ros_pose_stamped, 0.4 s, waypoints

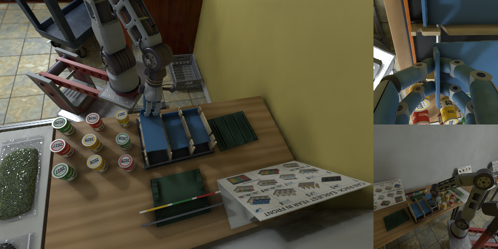R 579 -196 927, -6 -27 -96, 60 -78 18, 0, tips 18 -6 146, 18 8 146, -18 8 146, -18 -6 146. Base. Camera 791 -529 1561, -6 47 -88, 93 34 12
pose: {position: {x: 0.5790, y: -0.1958, z: 0.9274}, orientation: {x: 0.941, y: 0.309, z: -0.070, w: 0.119}}
gripper: {position: 0.0000}
thumb: {thumb_x: 0.0184, thumb_y: -0.0059, thumb_z: 0.1456}
index: {index_x: 0.0184, index_y: 0.0083, index_z: 0.1458}
middle: {middle_x: -0.0184, middle_y: 0.0083, middle_z: 0.1458}
ring: {ring_x: -0.0184, ring_y: -0.0060, ring_z: 0.1458}
base: {forward: 0.0000, left: 0.0000, turn_left: 0.000}

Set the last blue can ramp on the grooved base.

pose: {position: {x: 0.5768, y: -0.1956, z: 0.9029}, orientation: {x: 0.941, y: 0.311, z: -0.057, w: 0.125}}
gripper: {position: 0.0006}
thumb: {thumb_x: 0.0184, thumb_y: 0.0188, thumb_z: 0.1304}
index: {index_x: 0.0184, index_y: -0.0273, index_z: 0.1212}
middle: {middle_x: -0.0184, middle_y: -0.0273, middle_z: 0.1213}
ring: {ring_x: -0.0184, ring_y: 0.0291, ring_z: 0.1218}
